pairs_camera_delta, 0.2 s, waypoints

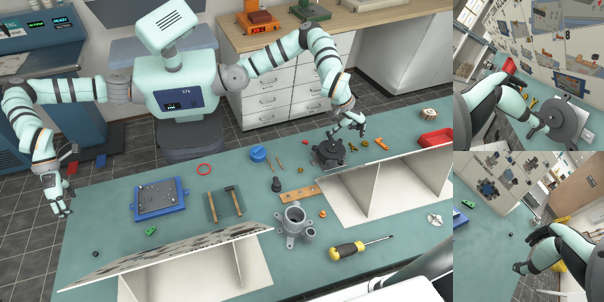R -463 156 722, 8 67 74, 22 71 -67, 48, tips 13 9 104, 18 69 105, 4 70 105. L 402 -57 809, 0 64 77, -100 -8 6, 60, tips 13 11 103, 13 -88 104, 5 -37 63. Base. Camera 738, -8 -67 -74

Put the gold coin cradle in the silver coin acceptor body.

R: position x=+0 y=-1 z=+1 thumb thumb_x=+0 thumb_y=+0 thumb_z=+0 index index_x=+0 index_y=+0 index_z=+0 middle middle_x=+0 middle_y=+0 middle_z=+0 | L: position x=+40 y=-18 z=+23 rotation rx=-1.4 ry=-4.3 rz=-8.9 thumb thumb_x=+0 thumb_y=+0 thumb_z=+0 index index_x=+0 index_y=-1 index_z=+0 middle middle_x=+0 middle_y=+0 middle_z=+0 | base forward=+0 left=+0 turn_left=+0.0
